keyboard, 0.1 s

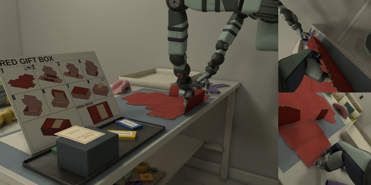R 364 328 1388, 14 98 -16, -90 19 38, 11, tips 13 22 105, 13 54 105, 5 37 63, -9 34 55. L 230 328 1135, -6 100 5, -53 1 -85, 29, tips 13 -10 104, 13 -67 105, 5 -36 62, -9 -34 55. Base. Camera 1123, 0 23 97, 100 -1 0

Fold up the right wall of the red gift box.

R> w1 k6 j4 z3 index 0 1 0 L> x15
